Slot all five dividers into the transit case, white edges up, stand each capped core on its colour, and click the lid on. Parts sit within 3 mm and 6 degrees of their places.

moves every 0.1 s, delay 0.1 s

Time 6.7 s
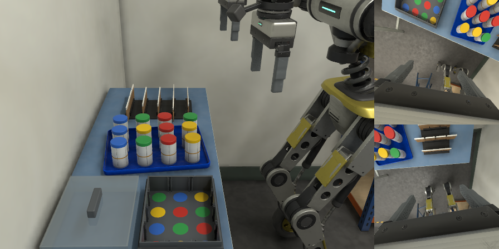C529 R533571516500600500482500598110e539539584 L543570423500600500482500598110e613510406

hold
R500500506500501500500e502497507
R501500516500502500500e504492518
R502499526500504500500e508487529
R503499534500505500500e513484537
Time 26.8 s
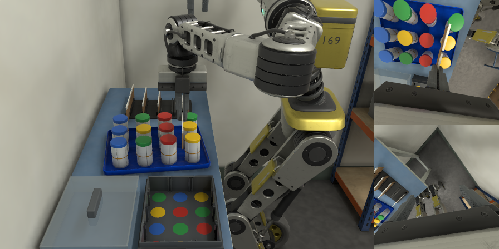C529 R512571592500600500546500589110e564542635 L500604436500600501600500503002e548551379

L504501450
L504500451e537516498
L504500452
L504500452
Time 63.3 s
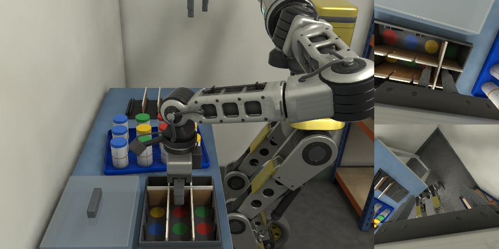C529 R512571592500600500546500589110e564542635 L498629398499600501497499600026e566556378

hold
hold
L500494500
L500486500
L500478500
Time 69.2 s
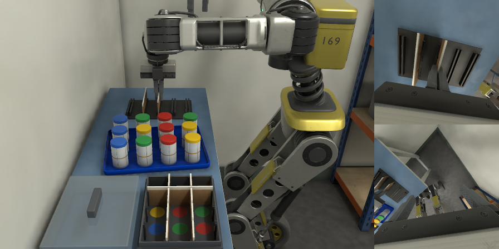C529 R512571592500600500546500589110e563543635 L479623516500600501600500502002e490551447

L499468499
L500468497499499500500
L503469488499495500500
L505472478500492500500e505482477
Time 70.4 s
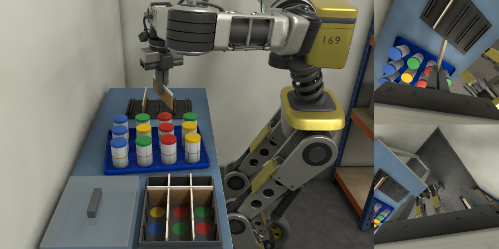C529 R512571592500600500546500589110e564542635 L485604476499600502587500549002e506542406

L506499454500484500500
L507499455500483500500
L507500455500483500500
L506501454500484501500
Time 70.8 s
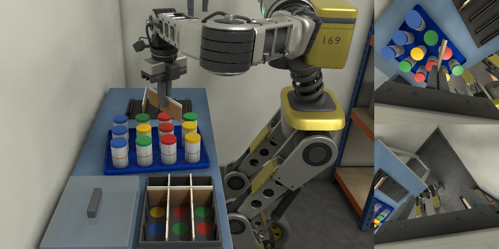C529 R512571592500600500546500589110e564542635 L488604456498600503572500569002e523545391

L507500453500484501500
L508499452500484500500
L508499452500484500500
L508499453500484500500
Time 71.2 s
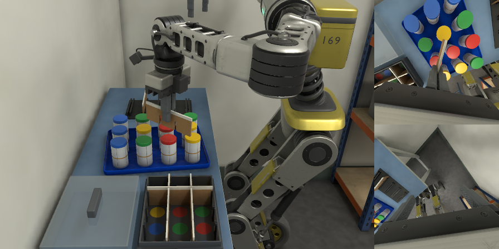C529 R512571592500600500546500589110e564542635 L491604435496600503553500585002e543550381

L508500453500484501500
L507500452500484501500
L507500451500483500500e536511497
L507500452500483500500
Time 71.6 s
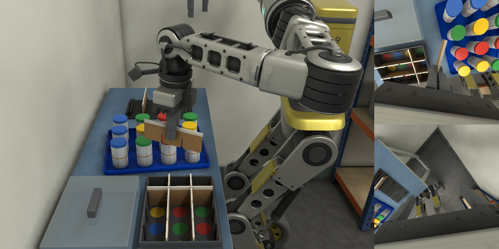C529 R512571592500600500546500589110e564542635 L495603414495600502530499595002e561554378

L507500452499484501500
L507500453499484501500e524508502
L507503456500485501500
L506507461500486501500
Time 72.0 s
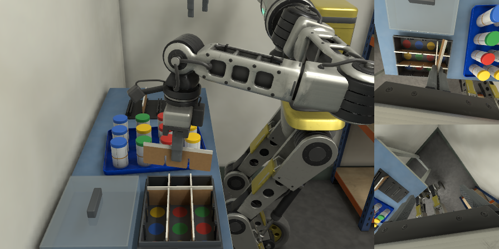C529 R512571592500600500546500589110e564542635 L498604393493600501507499600002e572558378

L504515474499491500500
L501521488499496500500
L499520496
L500515500
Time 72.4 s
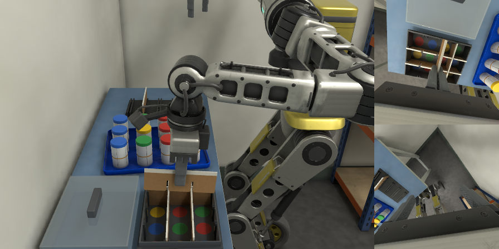C529 R512571592500600500546500589110e564542635 L499612386493600500498500600002e574558379

L500507501500500500500
L500502500
hold
hold
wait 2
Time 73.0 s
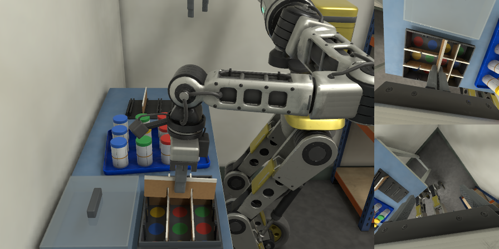C529 R512571592500600500546500589110e564542635 L499614386493600500498500600002e574558379

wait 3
L500502500
L500504500e500504500
L500504500
L500504500
L500505499
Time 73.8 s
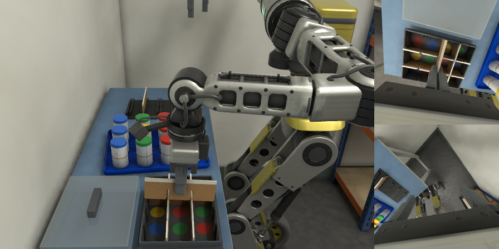C529 R512571592500600500546500589110e563542635 L499615386493600500498500600002e574559379

L500506499500500501500
L499506500
L500507500
L500506500
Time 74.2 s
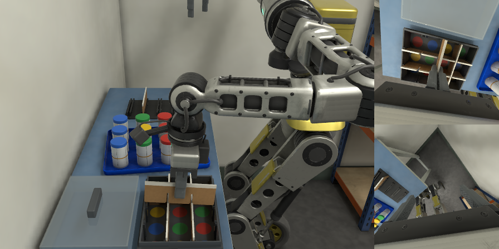C529 R512571592500600500546500589110e563542635 L499618386492600500498500600002e575559379

L501504500
L501503500500500499500
L501503500500500498500
L500502500500500498500
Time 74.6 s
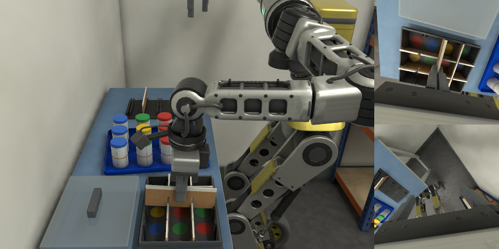C529 R512571592500600500546500589110e563542635 L499620386493600500498500600002e574558378

L500502500500500498500
L500503500500500498500
L500503500500500498500
L500503500500500497500
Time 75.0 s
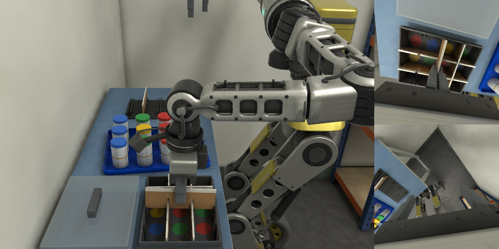C529 R512571592500600500546500589110e564542635 L499621386496600500498500600002e572558378

L500503500
L500505500500500498500
L500507499
L499508499
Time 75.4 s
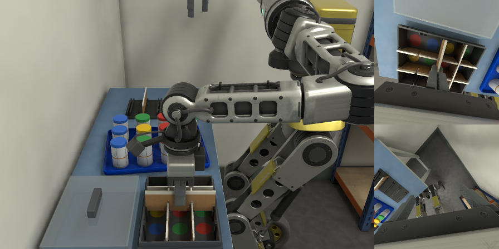C529 R512571592500600500546500589110e564542635 L499623386499600500498500600002e570557378

L499508500
L500509500
L501509500
L500508500
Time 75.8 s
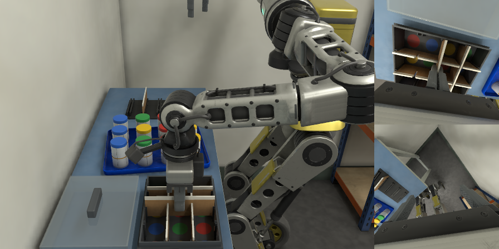C529 R512571592500600500546500589110e564542635 L499626386500600500498500600002e569557378

L500508500
hold
hold
L500501500
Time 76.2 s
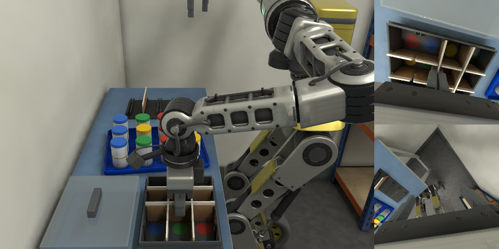C529 R512571592500600500546500589110e564542635 L499629386499600500498500600002e569557378

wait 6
L500500500500500500524
hold
hold
hold
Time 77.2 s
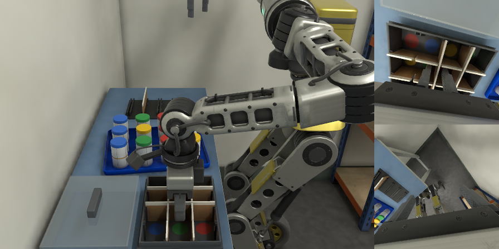C529 R512571592500600500546500589110e563542635 L499629386499600500498500600026e569557378

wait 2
L500493500
L500485500
L500477501
L500471501e505504501
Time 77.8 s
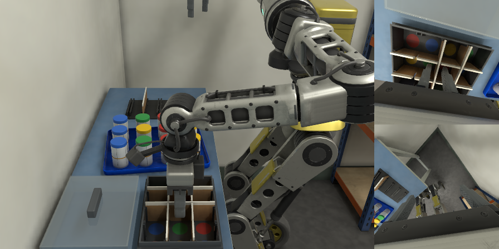C529 R512571592500600500546500589110e563542635 L499624386499600500498500600026e570557378

L499466504500501500500
L497466510500504500500
L495476524500508500500
L491487537500513500500
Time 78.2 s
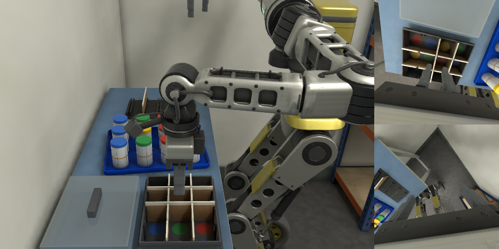C529 R512571592500600500546500589110e564542635 L498610389499600500502500600026e569557378

L489496543500515499500
L488500546501516499500
L488502547501516500500
L488501547500517500500
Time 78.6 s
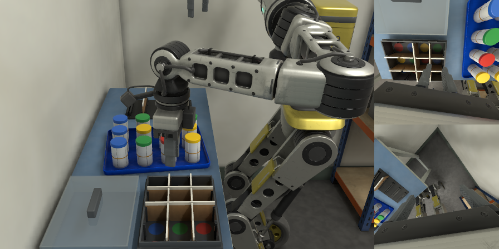C529 R512571592500600500546500589110e564542635 L493608408500600500524500597026e557553378

L487499548500517500500
L487498548500516500500
L488500548501516500500
L488501547501516500500
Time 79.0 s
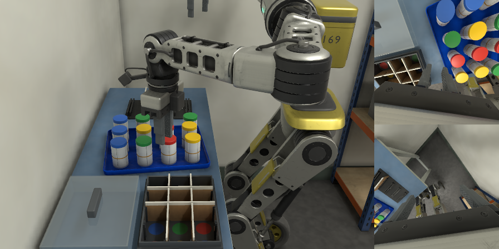C529 R512571592500600500546500589110e564542635 L488608429500600500548500588026e539549382

L488501547500516500500e458488520
L489499548500516500500
L488498547500516500500
L489500547501517500500
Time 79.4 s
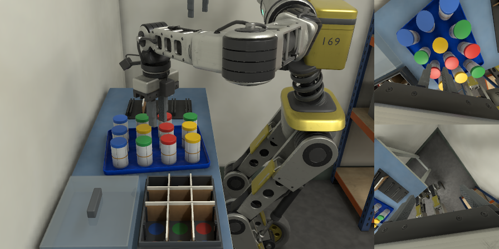C529 R512571592500600500546500589110e563543635 L483608450500600500568500573026e520544393

L489501547501517500500
L488500547501516500500
L488500547500516501500
L488500546500516501500
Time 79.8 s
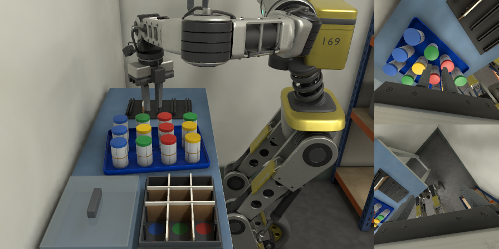C529 R512571592500600500546500589110e563543635 L477609471501600500584499554026e505543408

L488499547500516500500e475496541
L489499548501517500500
L489499548501517500500
L489500546500516500500
